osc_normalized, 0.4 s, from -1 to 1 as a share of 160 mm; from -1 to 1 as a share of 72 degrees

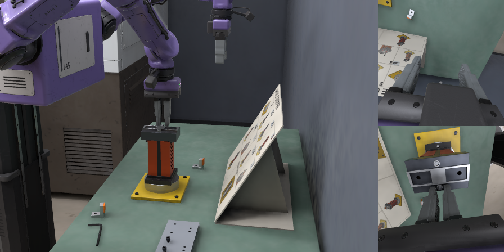R 363 39 195, 0 0 -100, -98 -19 0, 13. L 461 337 331, 0 -1 -100, -12 99 -1, 72. Base. Camera 788 -1147 593, -27 91 -31, 96 28 0

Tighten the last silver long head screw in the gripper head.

[-0.003, -0.001, 0.000, 0.000, 0.000, 0.060, 1.00, 0.000, 0.000, 0.000, 0.000, 0.000, 0.000, -0.52, 0.000, 0.000, 0.000]
